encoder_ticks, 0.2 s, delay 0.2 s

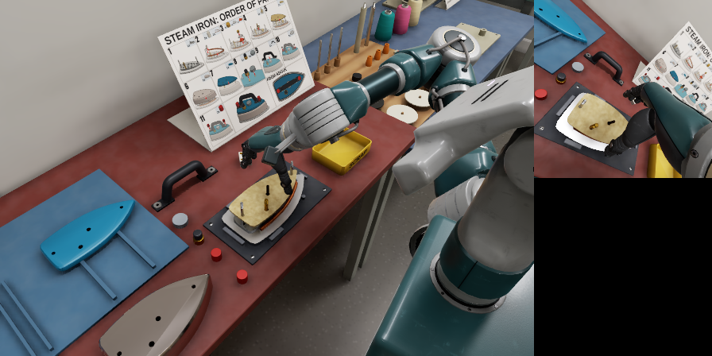R joints 115 64 -100 138 -110 85 -98, 430 -164 116, 0 0 -100, 99 -13 0, 96, tips 15 -12 123, 21 105 125, 4 107 126, -12 107 122, -28 102 104. Torso joints 557. Base. Camera 113 308 707, 38 -57 -72, -83 -56 0
3361,2776,905,3621,793,3014,939,96,15,-12,123,21,105,125,4,107,126,-12,107,122,-28,102,104,557,0,0,2048

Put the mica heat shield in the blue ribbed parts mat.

3349,2777,899,3626,777,3010,945,96,15,-11,124,21,104,125,4,104,126,-12,105,122,-28,104,103,557,0,0,2048
